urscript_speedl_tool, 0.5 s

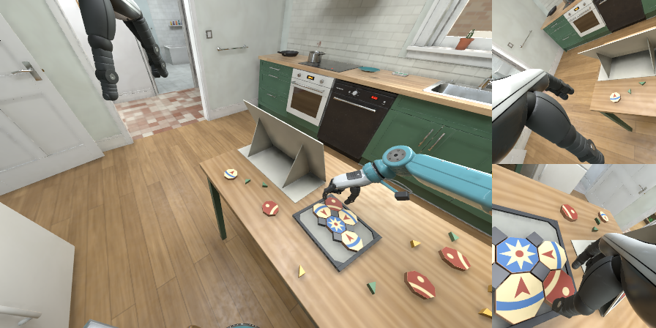R 325 490 358, 0 100 0, -96 0 29, 38, tips 15 10 124, 15 83 125, 6 43 70. L -169 72 284, 0 100 0, -19 0 -98, 96, tips 15 12 123, 21 -106 124, 4 -106 125. Base. Camera 541, 0 67 75, 100 0 0

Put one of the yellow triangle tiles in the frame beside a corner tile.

speedl(in_tool([0.199, 0.086, -0.029, 0.00, 0.00, -0.29]), a=5) # right
rq_move(215) # right
set_thumb([0.001, 0.019, 0.000]) # right
set_index([0.000, -0.020, 0.000]) # right
set_middle([0.000, 0.000, 0.000]) # right
speedl(in_tool([0.000, 0.000, 0.000, 0.00, 0.00, 0.00]), a=5) # left
rq_move(0) # left
set_thumb([0.000, 0.000, 0.000]) # left
set_index([0.000, 0.000, 0.000]) # left
set_middle([0.000, 0.000, 0.000]) # left
set_base([0.000, 0.000, 0.000])
